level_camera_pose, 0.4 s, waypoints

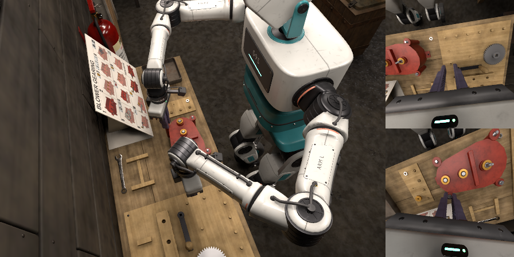R -170 907 593, 0 100 0, -19 0 -98, 14. L -65 860 308, 0 100 1, 30 0 -95, 24. Base. Camera 1824, -6 85 53, 100 7 0
R457727398500600500481500402014 L484715327500600501530500405024 B500500500

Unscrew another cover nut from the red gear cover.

R457727398500600500569500428000 L483715327 B499500500
